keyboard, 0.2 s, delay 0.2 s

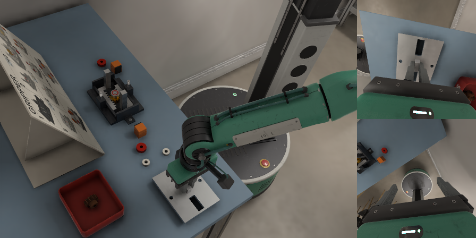R -63 672 1047, 0 100 0, -25 0 97, 110. L 122 854 452, 0 100 -1, -81 0 -58, 12. Base. Camera 889, 9 79 61, 99 -12 0

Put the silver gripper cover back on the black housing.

L> a28 r19 w38 x12
